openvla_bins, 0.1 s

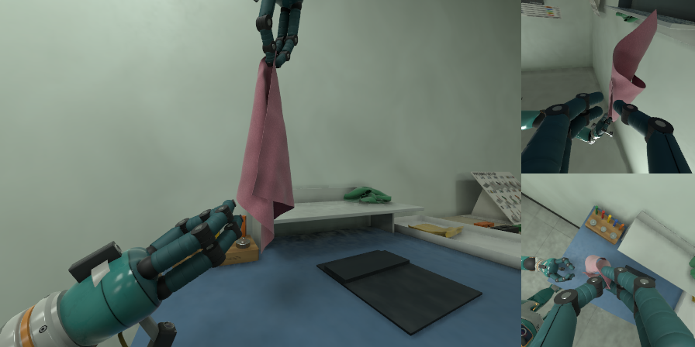R 24 -217 325, -14 94 32, 64 -16 75, 0, tips 0 -5 146, 12 -1 146, -12 2 147. L -50 55 227, 70 -45 55, -60 6 80, 13, tips 0 16 146, 12 -15 147, -12 -15 147. Base. Head 0 0. Camera 1105, 0 -100 0

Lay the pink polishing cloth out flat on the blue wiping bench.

128 128 128 128 128 128 0 128 128 128 128 128 128 128 128 128 133 125 133 129 125 126 28 128 128 128 128 128 128 128 128 128 128 128 128 128 128
